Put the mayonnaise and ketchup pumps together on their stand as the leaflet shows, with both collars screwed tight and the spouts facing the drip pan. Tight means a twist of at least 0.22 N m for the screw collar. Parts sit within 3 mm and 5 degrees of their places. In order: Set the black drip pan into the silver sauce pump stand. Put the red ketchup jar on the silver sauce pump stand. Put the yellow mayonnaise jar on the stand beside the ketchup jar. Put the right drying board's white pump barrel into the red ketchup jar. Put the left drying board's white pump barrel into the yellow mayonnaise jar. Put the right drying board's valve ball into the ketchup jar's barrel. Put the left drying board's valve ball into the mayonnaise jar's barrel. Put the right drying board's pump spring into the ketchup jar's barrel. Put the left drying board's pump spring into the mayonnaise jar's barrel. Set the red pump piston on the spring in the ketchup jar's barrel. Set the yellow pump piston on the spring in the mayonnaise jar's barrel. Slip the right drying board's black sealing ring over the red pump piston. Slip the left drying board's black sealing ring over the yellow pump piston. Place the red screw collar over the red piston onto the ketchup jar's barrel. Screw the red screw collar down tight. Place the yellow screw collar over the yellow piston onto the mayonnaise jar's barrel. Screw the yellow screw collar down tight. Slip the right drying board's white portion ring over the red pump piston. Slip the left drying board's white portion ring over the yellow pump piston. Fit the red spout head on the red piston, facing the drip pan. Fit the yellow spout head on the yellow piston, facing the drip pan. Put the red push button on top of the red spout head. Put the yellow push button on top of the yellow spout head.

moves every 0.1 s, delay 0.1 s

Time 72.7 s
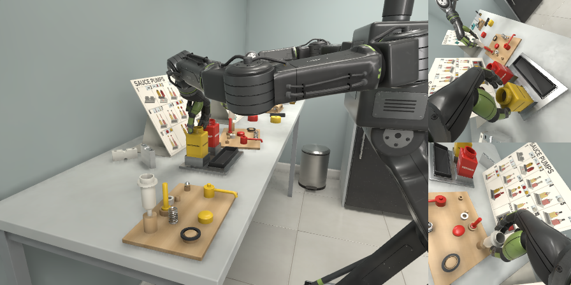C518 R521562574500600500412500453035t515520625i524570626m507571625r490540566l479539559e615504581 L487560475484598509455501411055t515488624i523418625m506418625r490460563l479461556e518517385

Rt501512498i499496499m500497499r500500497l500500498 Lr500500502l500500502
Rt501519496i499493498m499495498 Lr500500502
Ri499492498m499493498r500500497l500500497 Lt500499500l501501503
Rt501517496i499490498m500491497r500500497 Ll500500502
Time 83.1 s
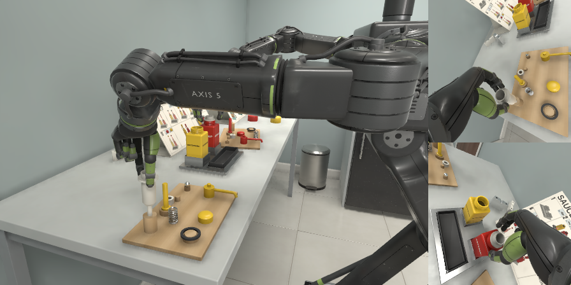C518 R497557501498600500408498461055t515512624i524581625m506582625r490541566l479539560e575492561 L468558381500600500538500408032t516477624i524430626m506431625r490457556l478458551e546511336

R502484501 L502481500
R502484501 L503481501
R503485502 L502481502
R506487504t500501500i500499500m500499500 L502477503
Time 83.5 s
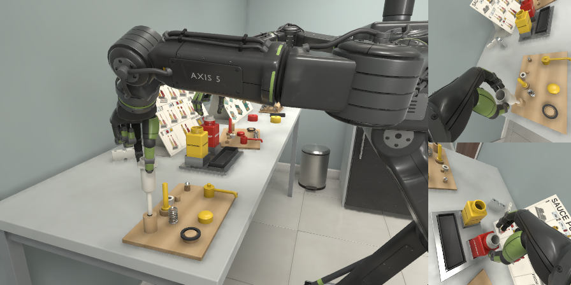C518 R497551501498600500408498461055t515512624i524581625m506582625r490541566l479539560e577489562 L468550381500600500538500408032t516477624i524430626m507431625r490457556l478458551e545509336

R509489506500501500500 L503471506
R513493509t500503500i499498500r500500499e510493506 L503464509e495489504
R517497511500502500500t501508500i499496500m500497500r500500498l500501498 L504461510
R520501513500503500500t500503500i500498500m500499500r500499500l500501500 L505463513500499500500
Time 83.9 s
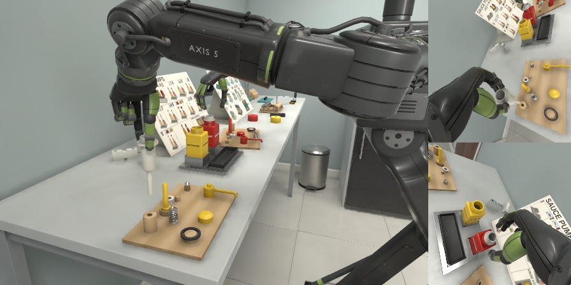C518 R501547504498600500407498462052t515514624i524580625m506581625r490541566l479539560e582487565 L469537383500600500538500408032t516477624i524430626m507431625r490457556l478458551e544505337

R522504515500503499500t500508499i500496500m500496499r500500499l500500499 L505467521
R524505516500502499500t500498500i501500500m500499500r500500501l500500501 L506474530500499500500
R524504516500502500500 L507483538500498500500
R524503516500502500500t500497501m500500501 L509491542500497499500
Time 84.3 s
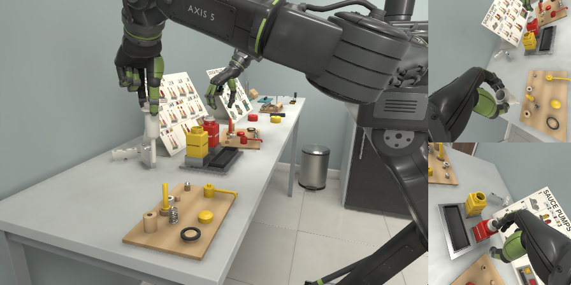C518 R510549510499600500406499466044t515519624i524577625m506578625r490540566l478539559e590488571 L471525393500600500540500408032t516477624i524430626m507431625r490457556l478458551e540502340

R524503516500502499500t500499500 L510497545e490495511
R523503516500503499500t500503500i499499500m500499500e522503510 L510500544500498500500e489496511
R523503516500503499500t500501500m500499500e523502510 L510500545500497500500e487498514
R522502515500502500500t500503500m500499500 L509499545500497500500e486497516
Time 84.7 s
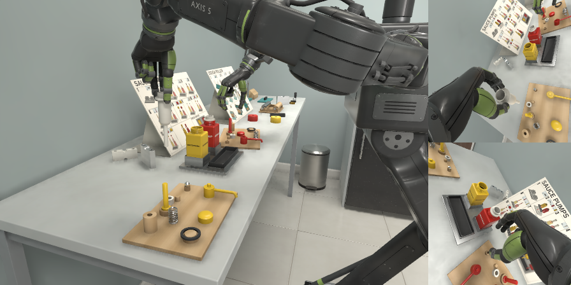C518 R520551517499600500405499470045t515517624i524578625m506578625r490540566l478539560e601490576 L474524412501600500543499410032t516477624i524430626m507431625r490457556l478458551e536501345

R523506515500502499500t500508499i500496500m500496499r500500498l501500498 L509500545500497500500
R522507515500503500500t500502500i500499500m500499500r500499500l501500500 L510499545
R521509515500503500500t500507499i500496500m500496499r500500499l500500499 L510499545500498499500t500483496
R519511514500503499500t500497500i500499500m500499500r500500501l500500501 L509498545500497499500
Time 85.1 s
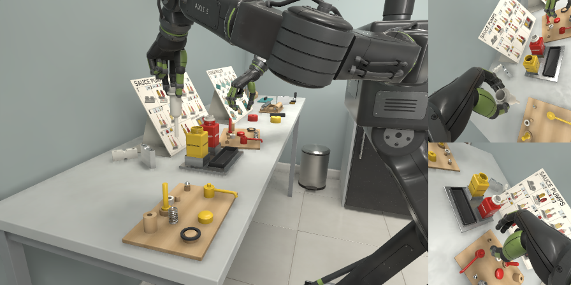C518 R529553523499600500404499474038t515522624i523575625m506575625r490540565l479539559e612494580 L478525431501600500546499411031t516477624i524430626m507431625r490457556l478458551e529499354

R518514514500504499500 L509497546501497500500e485492527
R517516514500504500500t500497501i500499501m500500501 L509497545501498500500
R516516513500504500500i500499500 L510497544500498500500
R514516513500504500500t500502500 L510497544500497500500
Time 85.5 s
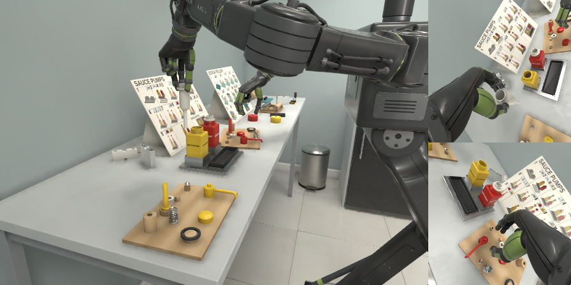C518 R536559529500600500402500478038t515520624i523574625m506574625r490540566l479539559e619498581 L481524449503600500550499413031t515477624i524430626m507431625r490457556l478458551e524497363

R513518513500504500500t500501500m500499500 L509499543500497500500
R512516512500503500500t500501500i500499500m500498500 L508501540500498500500
R510514509500503500500 L508503535500498500500
R508513506 L506508526501498500500t502483496e495498521
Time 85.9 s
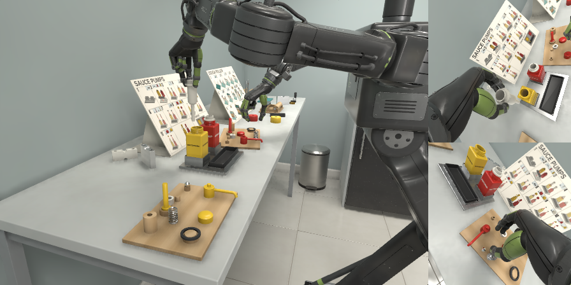C518 R542567535500600500401500484036t515521625i523572625m506573625r490540566l479539559e628503582 L485524470503600499553498415031t515477624i524430626m507431625r490457556l478458551e518495380

R506512504 L504515514
R504511502500501500500 L502519505
R503510500 L501522500
R502510499 L500522499
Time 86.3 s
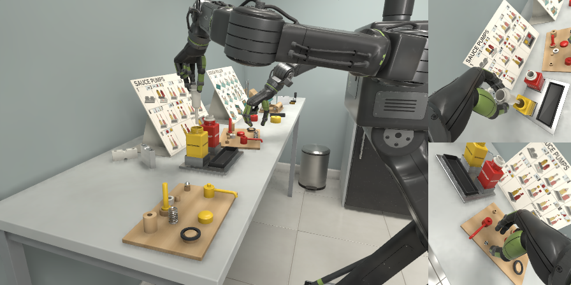C518 R544572537500600500401500486035t515522625i523572625m506572625r490540566l479539559e629503582 L486530476503600500554498416031t515477624i524430626m507431625r490457556l478458551e518496383

R501510499 L501522499
R501509499 L501519499
R501506499 L501515498
R501503499 L501510498
